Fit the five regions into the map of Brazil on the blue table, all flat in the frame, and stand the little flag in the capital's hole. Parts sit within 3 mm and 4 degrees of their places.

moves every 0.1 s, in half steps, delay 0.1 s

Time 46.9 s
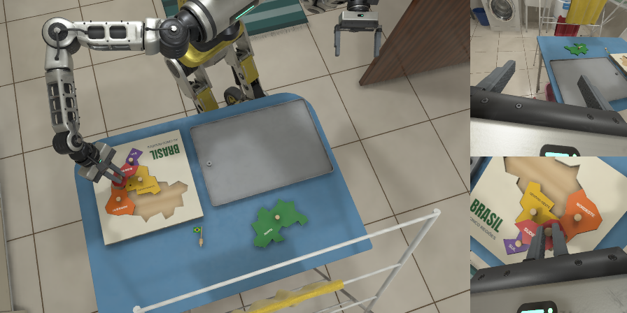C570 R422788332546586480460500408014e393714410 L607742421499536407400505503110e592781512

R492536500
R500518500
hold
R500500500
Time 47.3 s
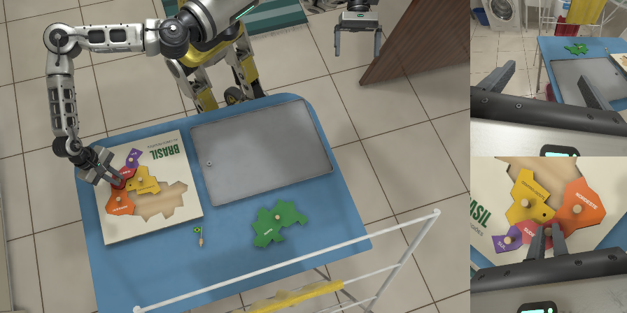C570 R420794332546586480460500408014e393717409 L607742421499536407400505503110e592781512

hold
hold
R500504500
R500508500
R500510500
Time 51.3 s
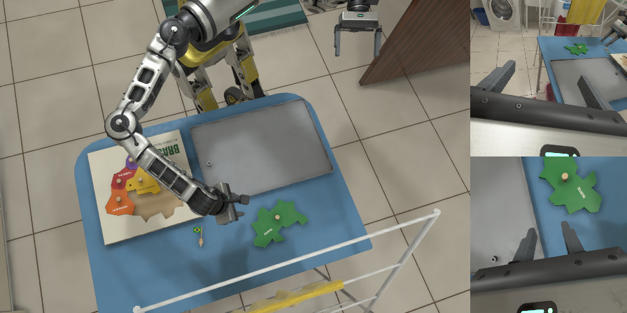C570 R520782309547587515529501404044e440730349 L607742421499536407400505503110e592781512

R602510477500482500500
R588522482500486500500
R568532490499492499500
R541534494
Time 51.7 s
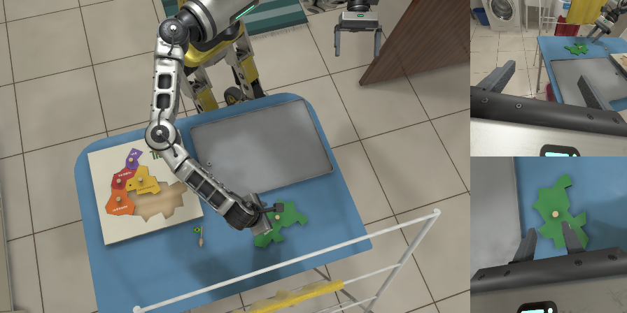C570 R541784305545587521541501409044e466732344 L607742421499536407400505503110e592781512

R520530498
R506518500
R500508500499500501500
hold
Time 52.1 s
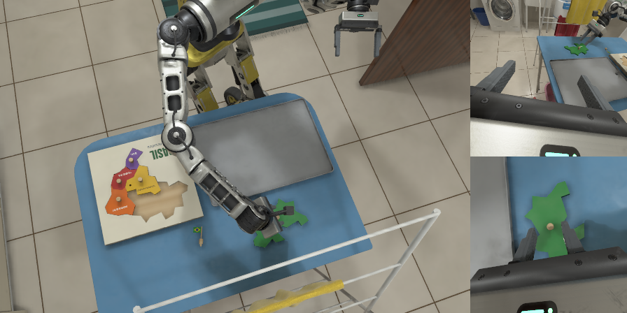C570 R547790304545587521542500409044e473735345 L607742421499536407400505503110e592781512

hold
R504518502
R508538503
R511546506
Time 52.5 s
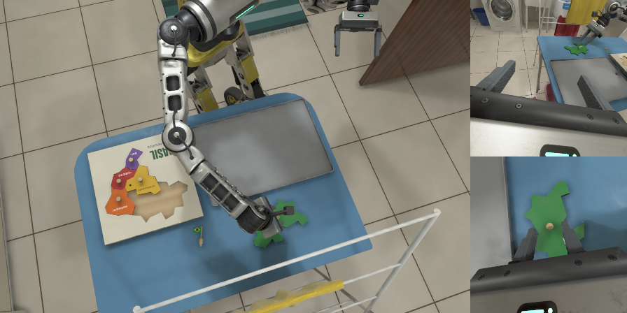C570 R547792304545587521542500409044e474736345 L607742421499536407400505503110e592781512

R510538504
R506528503
R504518502
hold
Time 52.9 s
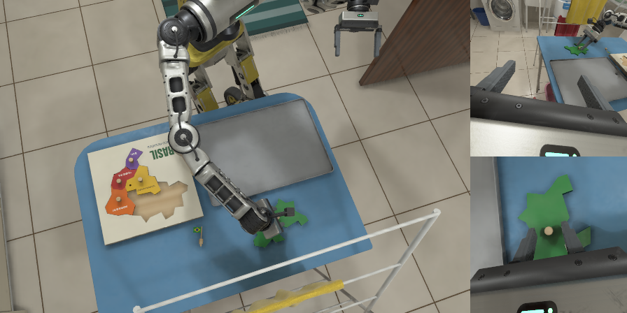C570 R549800305545587521542500409044e477740346 L607742421499536407400505503110e592781512

R500502500
hold
R500500500
R500500500500500500460
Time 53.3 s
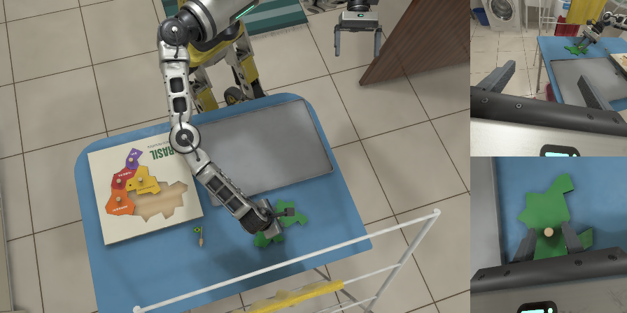C570 R549801305545587521542500409044e477740346 L607742421499536407400505503110e592781512

R500500500500500500460
R500500500500500500476
hold
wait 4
R500478500
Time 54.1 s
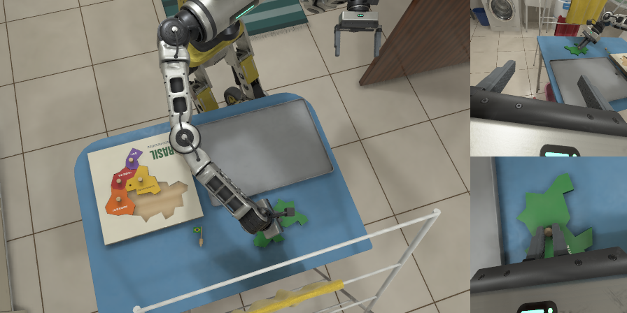C570 R549801305545587521542500409014e477740346 L607742421499536407400505503110e592781512

R499456499500502500500
R489436500500512500500
R476430504500524500500
R467444504501532499500
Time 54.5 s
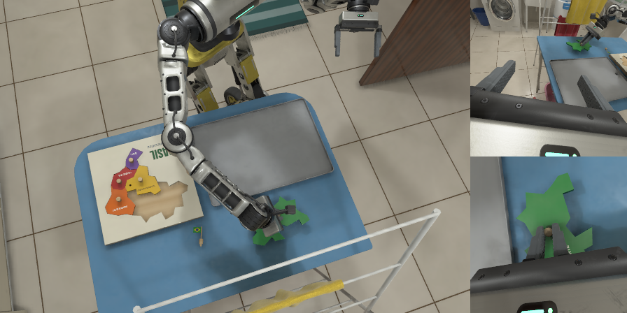C570 R548791305546587518537500407014e473736345 L607742421499536407400505503110e592781512

R465466503501536499500
R465484503500538500500
R466490502500538500500
R466492502501536499500
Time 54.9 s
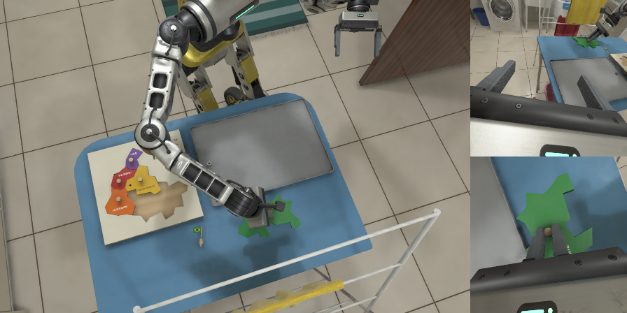C570 R540784306549587505510500401014e456732345 L607742421499536407400505503110e592781512

R466494502501536499500
R463498502500538500500
R463498502501538501500
R463500502501538501500
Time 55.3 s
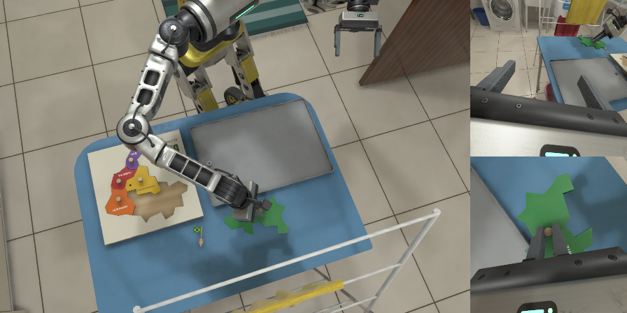C570 R532784306549587491482500402014e445730347 L607742421499536407400505503110e592781512

R465500503500538500500
R465500503500538500500
R463500502500538500500
R463500502500538500500
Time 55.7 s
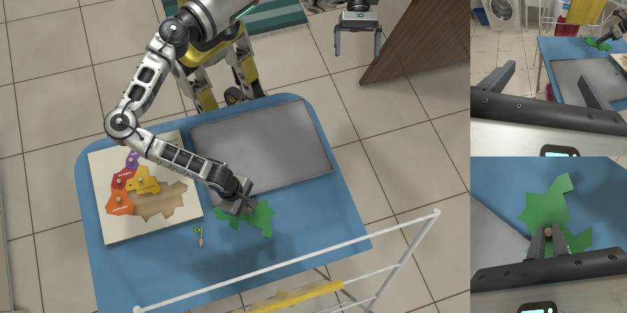C570 R525784307544587478455500411014e436729350 L607742421499536407400505503110e592781512

R463500502500538500500
R465500503500538500500
R465500503500538500500
R463500502500538500500
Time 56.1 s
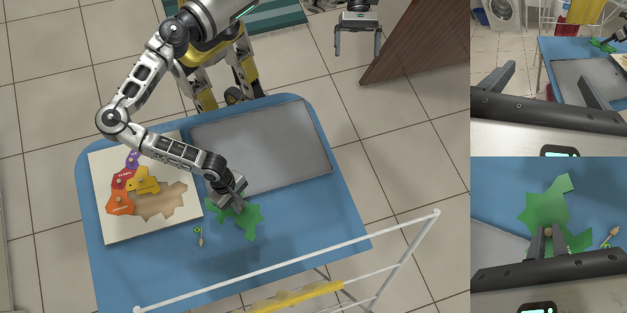C570 R517784308536587466432500427014e431728353 L607742421499536407400505503110e592781512

R463500502501538501500
R465500503501538501500
R465500503500538500500
R462500503500538500500
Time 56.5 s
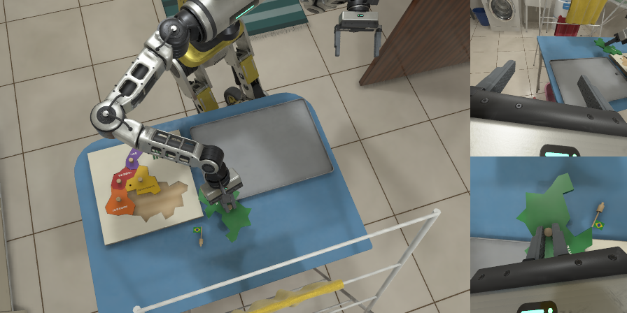C570 R509784308525587457414500449014e428727355 L607742421499536407400505503110e592781512

R462500503500538500500
R463500502500538500500
R465500503500538500500
R463500505500538500500
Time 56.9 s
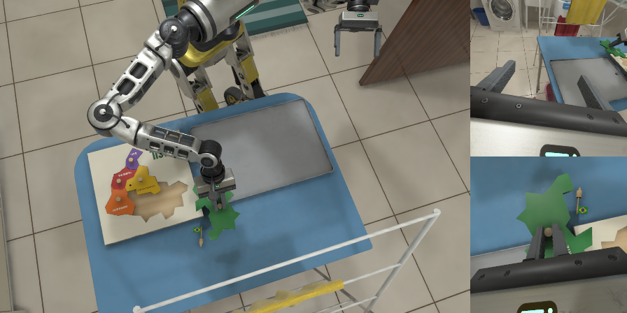C570 R501784309512587452403500476014e426727356 L607742421499536407400505503110e592781512

R463500505500538500500e499492499
R462500503500538500500
R463498502500538500500
R463500505501538501500
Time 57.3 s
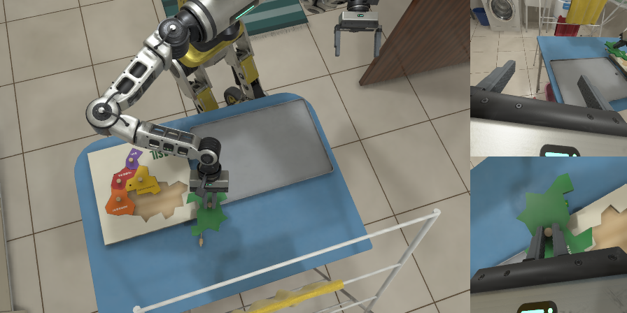C570 R493784310498587450400500504014e425726356 L607742421499536407400505503110e592781512

R463500505500538500500
R463500505500538500500
R463498505500538500500
R465498503500538500500
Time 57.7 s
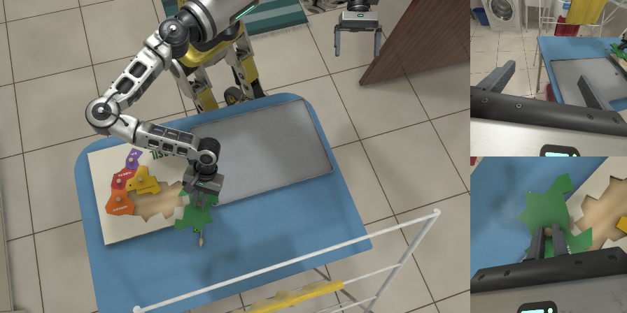C570 R485784311484587453405501532014e424726357 L607742421499536407400505503110e592781512

R465500503500538500500
R463502505501538501500
R463500505501538501500
R465500503500538500500
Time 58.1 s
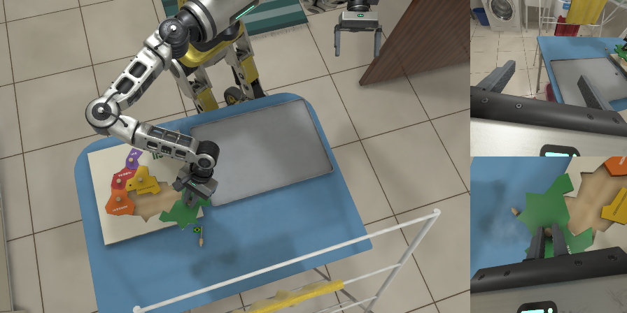C570 R477784312472587460418500558014e424726357 L607742421499536407400505503110e592781512

R463500505500538500500
R463500505500536500500
R463498505500538500500
R463500505500538500500
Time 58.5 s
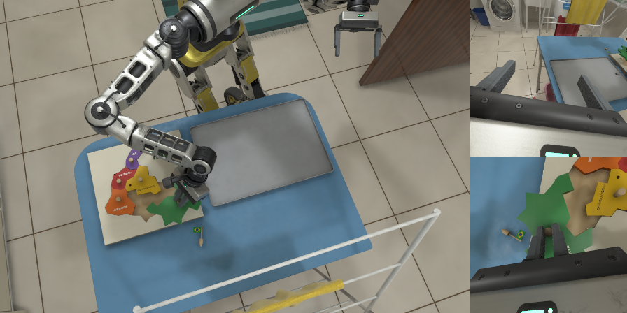C570 R469784313462587469438500578014e424726357 L607742421499536407400505503110e592781512

R463500505500538500500
R463502505500538500500
R463502505500538500500
R457506505499538501500
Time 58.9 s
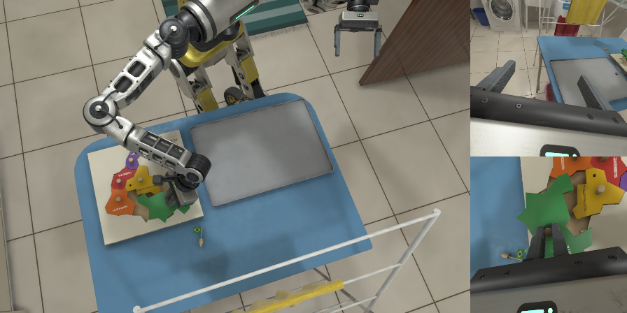C570 R461784314455587481463501593014e423726358 L607742421499536407400505503110e592781512

R453512506500536500500
R453528506500526500500
R462542506500516500500
R479542504
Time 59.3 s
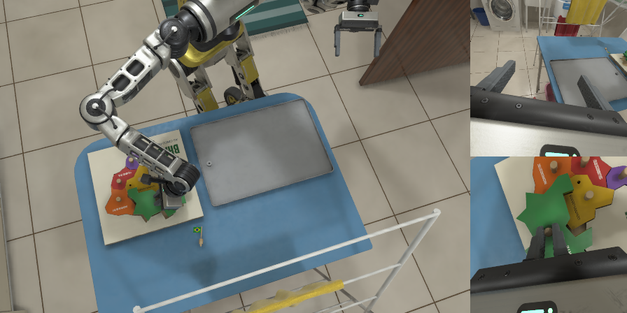C570 R451788315451587492485501599014e420726360 L607742421499536407400505503110e592781512

R493532501
R500518500
hold
hold
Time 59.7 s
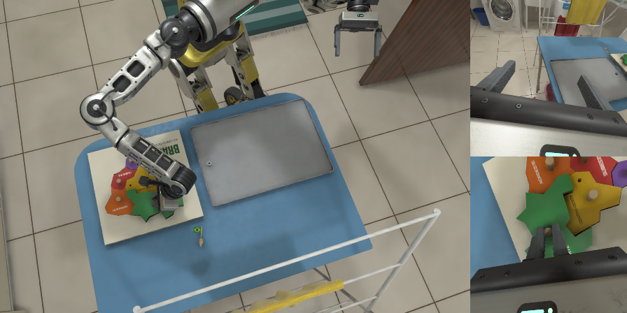C570 R449794315451587493487501599014e420727360 L607742421499536407400505503110e592781512

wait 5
R501502499
R501506499503500500500
R500510500
R500512500
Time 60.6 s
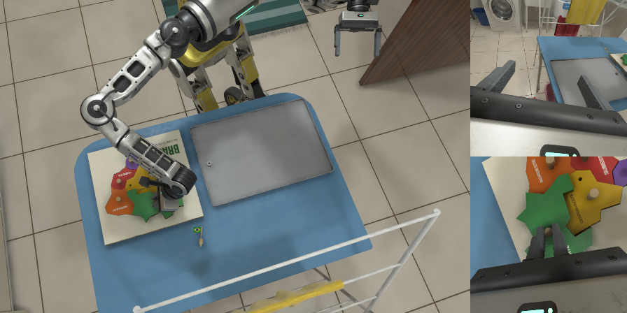C570 R449795315451587493487500599014e420727360 L607742421499536407400505503110e592781512

R500512500
R500510500
R500508500
hold
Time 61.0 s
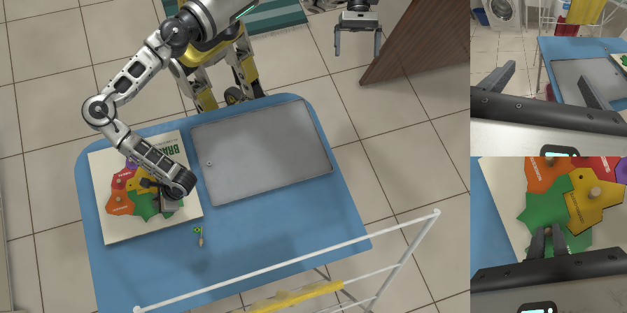C570 R449797315451587494487500599014e421728359 L607742421499536407400505503110e592781512

hold
hold
R501498499500500500500
R501490499
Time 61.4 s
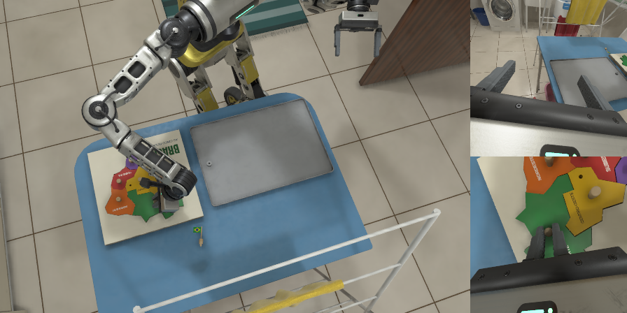C570 R449797315451587494487500599014e421728359 L607742421499536407400505503110e592781512

R500484500503500500500
R500488500507500502500
R500494500
hold
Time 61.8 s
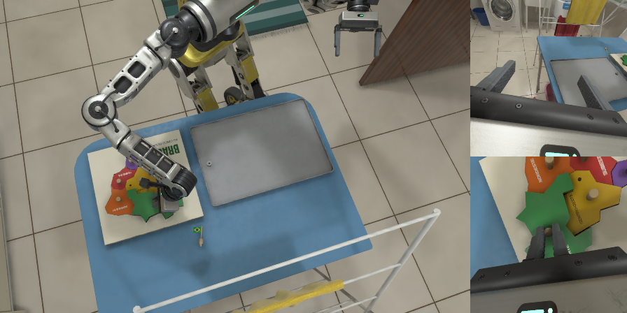C570 R449795315450587496487497599014e421727359 L607742421499536407400505503110e592781512

hold
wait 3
R500498500499500496500
R500498500496500493500
R500502500
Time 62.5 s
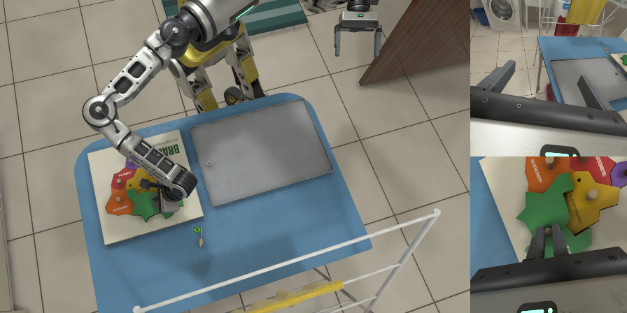C570 R449795315451587496487497599014e421727359 L607742421499536407400505503110e592781512

R500506500
R500508500
R500510500
R500510500
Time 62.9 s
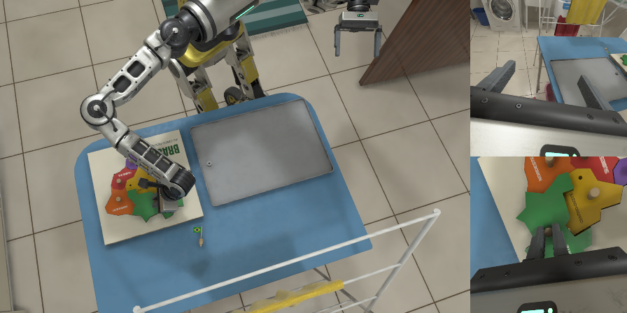C570 R449796315453588495487499599014e420727360 L607742421499536407400505503110e592781512

R500510500
R500506500
hold
hold
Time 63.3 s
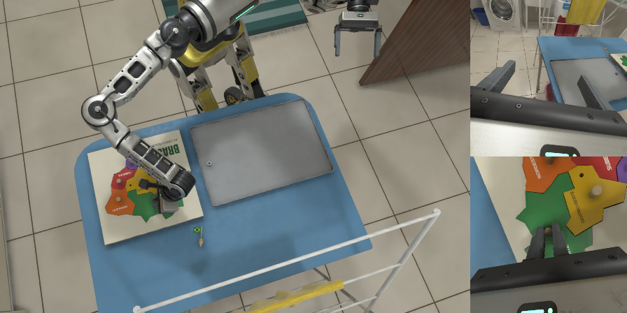C570 R449798315453588495487499599014e420728360 L607742421499536407400505503110e592781512

R500500500500500500522
hold
hold
hold
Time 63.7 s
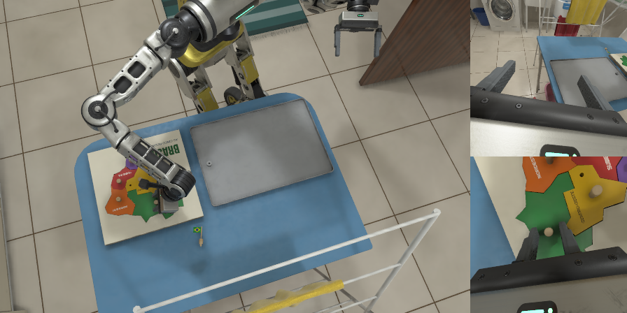C570 R449798315453588495487499599036e420728360 L607742421499536407400505503110e592781512

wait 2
R506480500500500500496
R511458500500498500500
R521446496499486501500
R529448489497474506500
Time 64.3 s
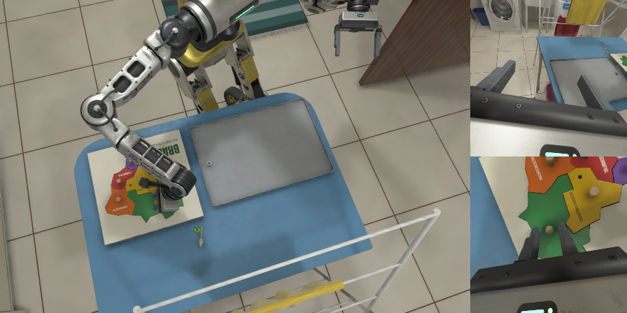C570 R450793315453588495486499599032e420727360 L607742421499536407400505503110e592781512

R533460485497468508500
R533472482498466510500
R532482481497466508500e514496486
R533488479496464507500
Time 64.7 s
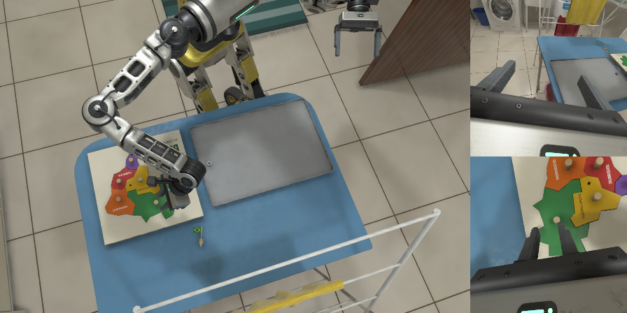C570 R457784312451585482465499594032e422727358 L607742421499536407400505503110e592781512

R533490477496464507500
R534494475496464507500
R534496475496464507500
R534498475493464507500
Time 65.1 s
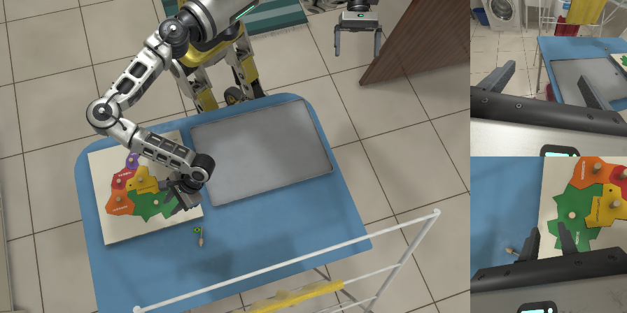C570 R464782307453582467441499581032e425726356 L607742421499536407400505503110e592781512

R536500477493466507500
R536500477494466506500
R534500475493464504500
R534502475493464504500
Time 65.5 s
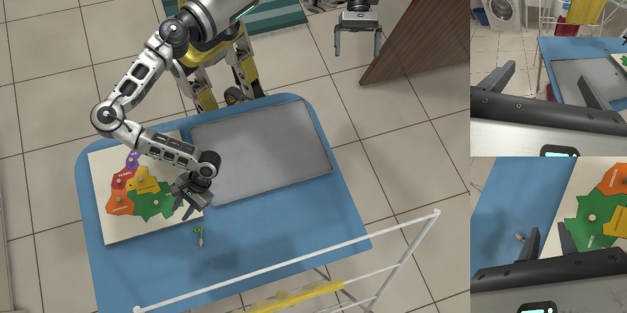C570 R472782302460578452422499563032e428727355 L607742421499536407400505503110e592781512

R534504475493464504500
R536504474491464503500
R533506474491464503500
R532510475491464503500
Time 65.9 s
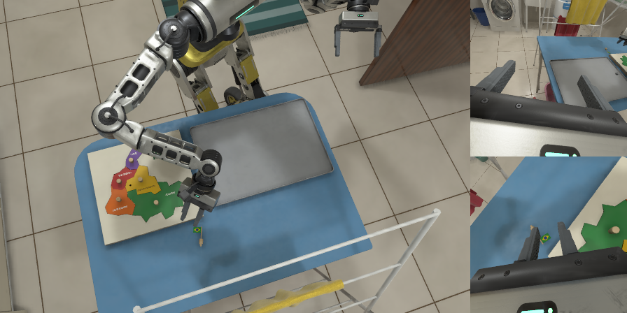C570 R480782297473574438408499540032e428728354 L607742421499536407400505503110e592781512

R529516475490464501500
R527522477492466500500
R519528479492470500500
R509534483494474500500
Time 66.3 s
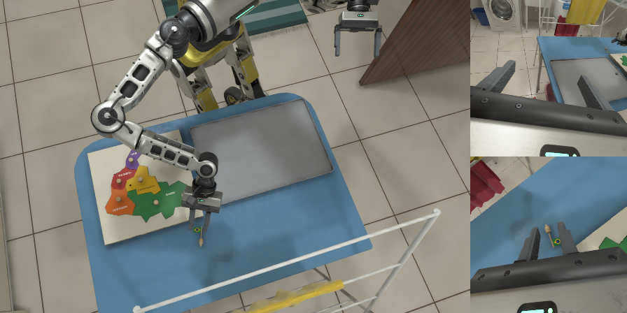C570 R486786291489569429401500514032e427729355 L607742421499536407400505503110e592781512

R503534489497484500500
R500530492
R502518496499498499500
hold
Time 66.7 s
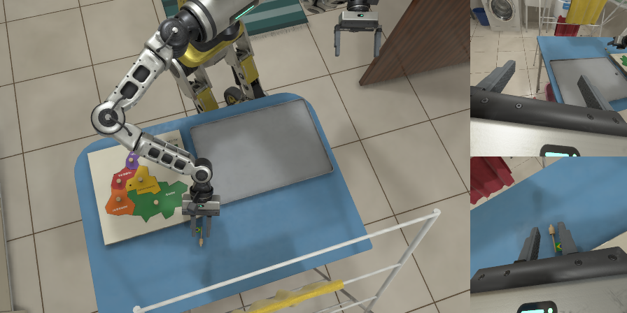C570 R487793288498567426400500502032e426730356 L607742421499536407400505503110e592781512

R500500500
hold
R499504499
R499518496
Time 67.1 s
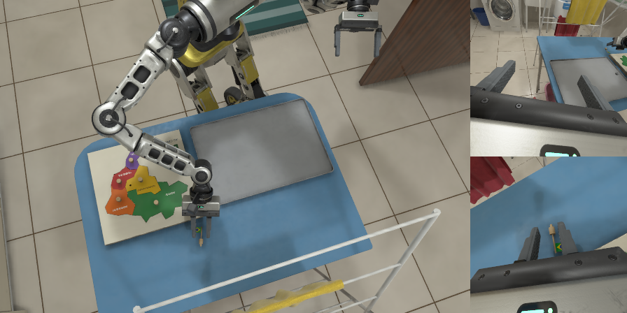C570 R487794288499567426400500501032e426730356 L607742421499536407400505503110e592781512

R499534493e514506492
R499538490e516502490
R500532489e514504492
R499524493e511508495
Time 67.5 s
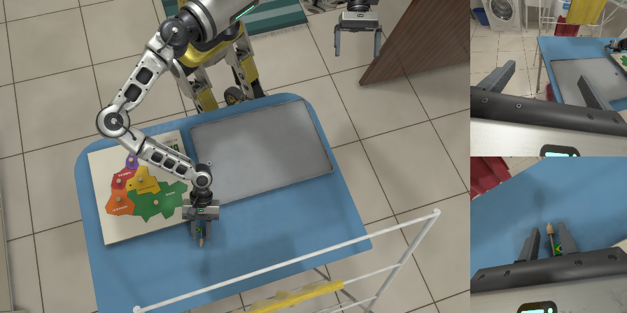C570 R487800286499567426400500501032e429731354 L607742421499536407400505503110e592781512

R500518497e510510496
hold
hold
R500500500
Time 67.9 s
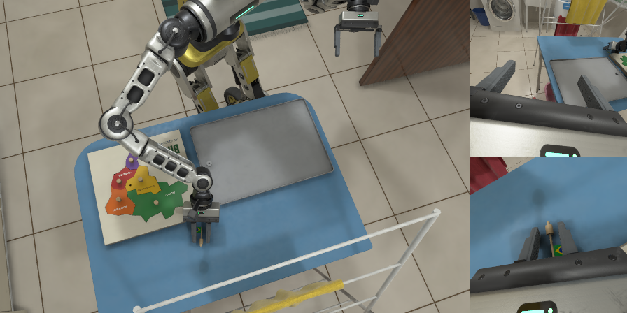C570 R487803286499567426400500501032e430732354 L607742421499536407400505503110e592781512

hold
R499500499501500501468
hold
R500500500
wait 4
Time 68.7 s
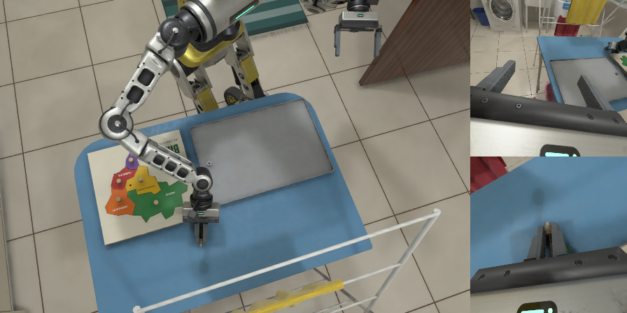C570 R487803285499567426400500501012e430732354 L607742421499536407400505503110e592781512

R500478500
R500454500500502500500
R497430503510506499500
R491416505520510498500
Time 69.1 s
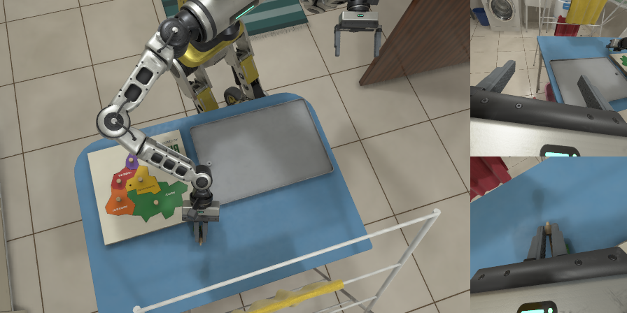C570 R487797286498568427400500502012e429731354 L607742421499536407400505503110e592781512

R480428514528514498500
R470450523534516498500
R460470530535516497500
R453482534534518495500
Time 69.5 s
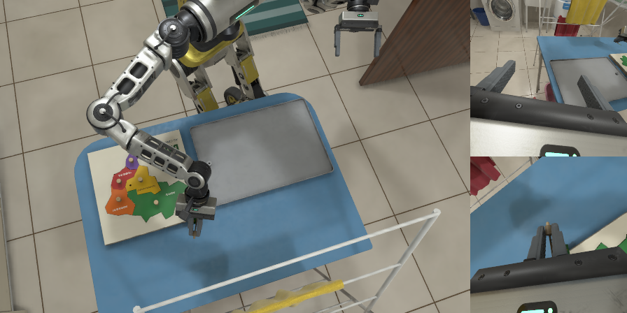C570 R482783289493582444401500513012e425726356 L607742421499536407400505503110e592781512

R451490536535518494500
R451494536535518494500
R450500537534516492500
R448502536533516491500
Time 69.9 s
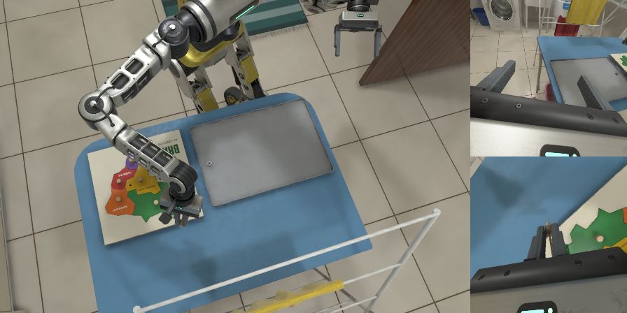C570 R471781297491594468403500526012e420724359 L607742421499536407400505503110e592781512

R450502537534518489500
R450500537533518488500
R450500537533516488500
R450500537533516485500
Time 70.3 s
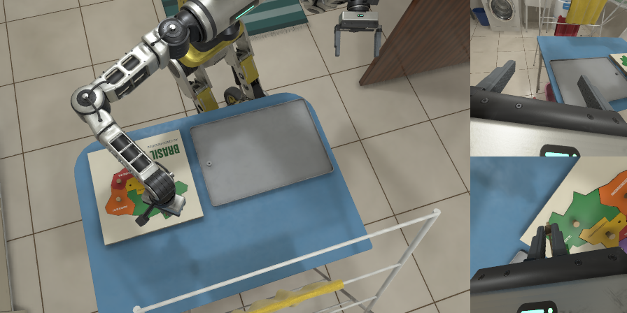C570 R460781305497600492407500538012e415724364 L607742421499536407400505503110e592781512

R450502537533518485500
R450500537531518484500
R450500537531516484500
R450500537530516482500
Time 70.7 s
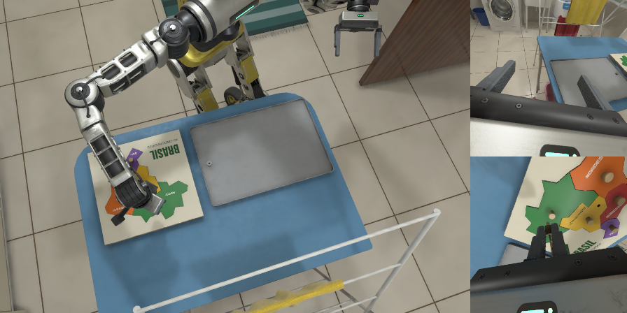C570 R450781313510598516413501549012e411723368 L607742421499536407400505503110e592781512

R451500536530516482500
R453500537529516481500e486504514
R453502537529516481500e487504512
R451504536527518479500e490502510
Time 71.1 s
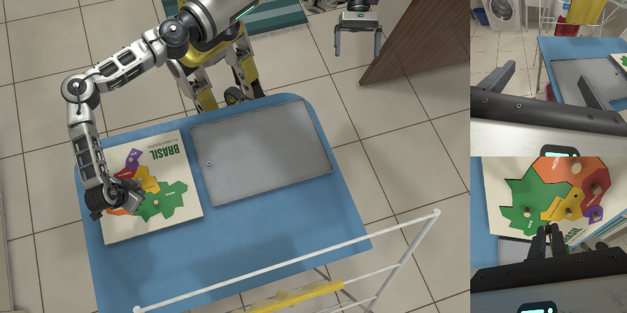C570 R439781322527590535420501560012e408722372 L607742421499536407400505503110e592781512

R451512536526518478500e493500507
R451524536526516478500e499502499
R466542525519510485500e510506487
R483556511510506490500
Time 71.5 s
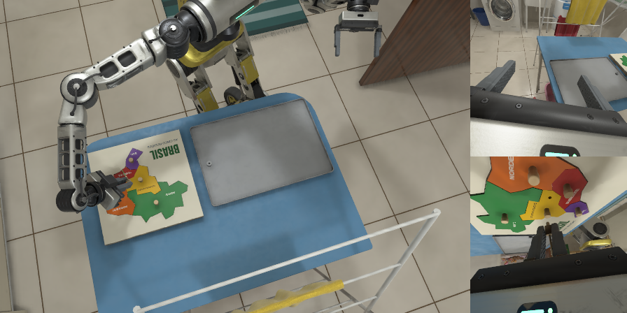C570 R429785329545576546428501570012e407723373 L607742421499536407400505503110e592781512

R494554506
R499540501
R500520500
hold
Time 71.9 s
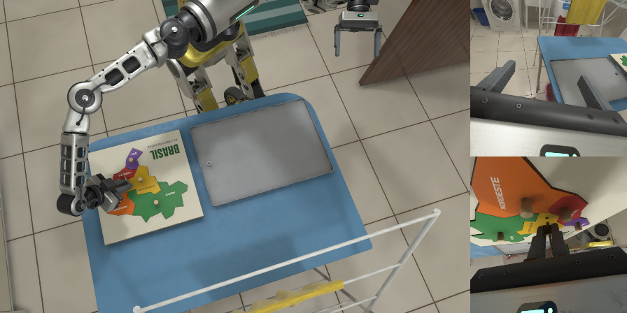C570 R428795330548573548429501570012e410725369 L607742421499536407400505503110e592781512

hold
hold
R499502499
R496506498501500499500
R497508500
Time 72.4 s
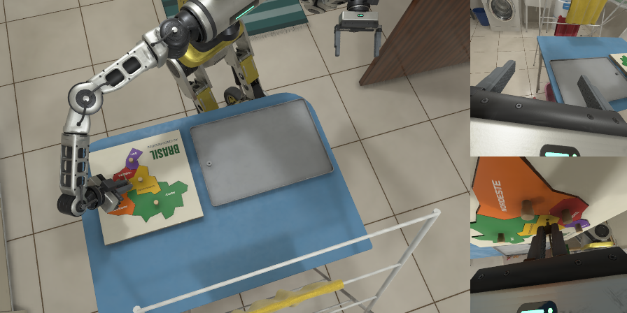C570 R427795330548574548429501570012e410725369 L607742421499536407400505503110e592781512

R500510500
R500510500
R500510500
hold
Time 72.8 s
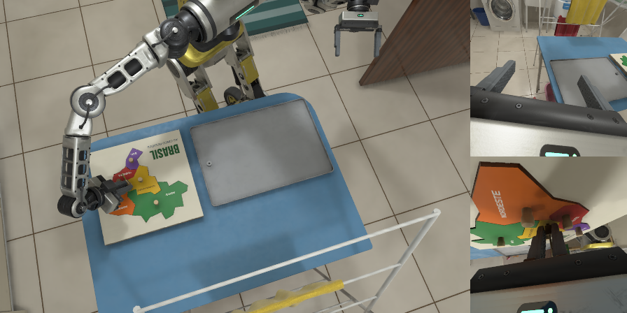C570 R427797330548573548429501570012e412726367 L607742421499536407400505503110e592781512

R500502500
hold
hold
R500500500500500500515
R500500500500500500506
